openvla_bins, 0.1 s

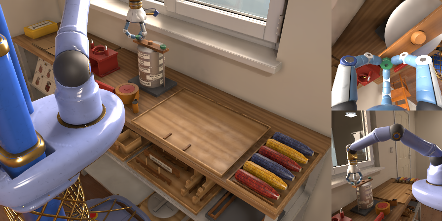R -131 -341 1527, 2 80 60, -40 55 -73, 23, tips 0 -21 131, 18 9 132, -16 9 131. Base. Camera 1591, -2 -81 -59

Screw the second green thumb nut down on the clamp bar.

128 128 128 128 118 121 46 128 128 128 128 128 128 128 128 128 128 128 128
